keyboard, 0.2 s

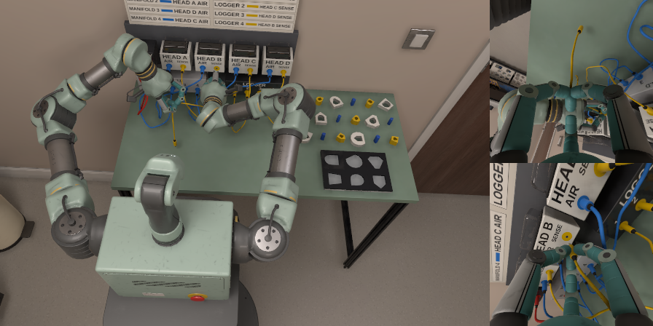R -57 987 967, 1 26 97, -9 96 -26, 6, tips 0 -9 146, 11 6 146, -11 6 146. L -174 946 805, 42 91 -1, -77 36 52, 0, tips 0 7 134, 8 -5 134, -7 -5 134. Base. Camera 2035, 4 85 53, 100 -5 0

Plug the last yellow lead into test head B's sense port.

R> x6 L> x1
